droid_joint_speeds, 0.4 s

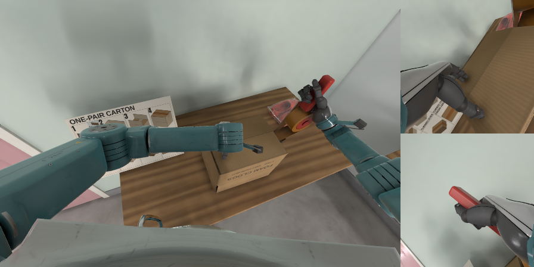R joints 45 31 -43 25 0 83 149, 543 -288 1194, -5 92 39, 98 -3 21, 0, tips 56 68 96, 21 36 78, 7 37 65. L joints 56 3 -85 90 17 -90 87, 430 -59 1031, 1 0 -100, -100 -4 -1, 88, tips 14 5 124, 21 -98 126, 4 -97 126. Torso joints 505. Base. Head 4 54. Camera 93 5 1553, 59 4 -81, 7 -100 0

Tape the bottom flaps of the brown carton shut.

[-0.29, 0.09, 0.09, 0.61, 0.14, -0.37, 0.00, 0.99, 0.000, 0.000, 0.000, 0.000, 0.000, 0.000, 0.000, 0.000, 0.000, -0.03, -0.01, -0.02, -0.06, -0.03, 0.06, 0.00, 0.06, 0.004, 0.003, 0.000, 0.000, 0.000, 0.000, 0.000, 0.000, 0.000, 0.000, 0.000, 0.000, 0.000, 0.00, 0.00]
